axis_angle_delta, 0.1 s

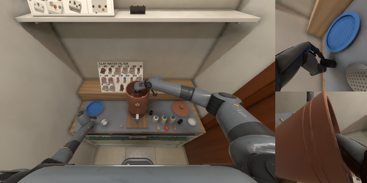R 639 2 277, 43 13 -89, -9 99 9, 23, tips 16 17 124, 26 70 125, 6 44 69, -13 41 61. L 489 510 72, -9 44 -89, -90 -41 -11, 12, tips 16 -25 124, 25 -63 125, 6 -44 65, -13 -42 58. Base. Head 0 50. Camera 127 0 875, 64 0 -77, 0 -100 0

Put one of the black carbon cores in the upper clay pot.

right position: 0.0 0.0 0.0; gripper: 0.8; thumb: 0.1 0.6 -0.1; index: -0.1 -0.5 -0.1; middle: 0.0 0.0 0.0; ring: 0.0 0.0 0.0
left position: 0.0 0.0 0.0; gripper: 0.0; thumb: 0.2 -1.0 -0.2; index: -0.1 0.9 -0.3; middle: 0.0 0.0 -0.2; ring: 0.0 -0.1 -0.1
base: 0.0 0.0 0.0
head: 0.2 0.0
